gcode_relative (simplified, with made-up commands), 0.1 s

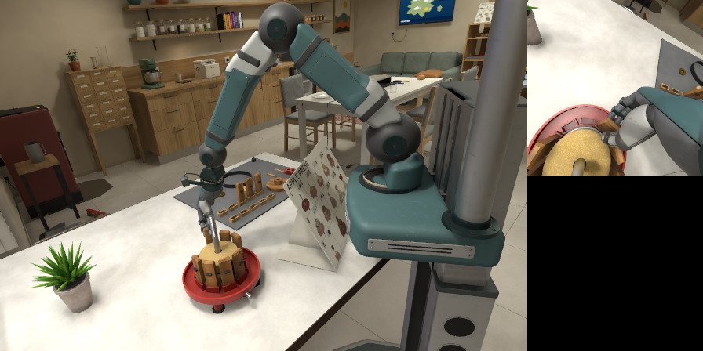R 543 29 137, -23 46 -86, 62 -61 -49, 23, tips 15 28 124, 24 66 125, 6 65 125. Base. Camera 153 719 656, 26 -87 -42, -96 -25 -9

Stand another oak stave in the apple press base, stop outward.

G91 G1 X-1.3 Y1.5 Z-0.6 A0.0 B0.0 C0.2 S23.6
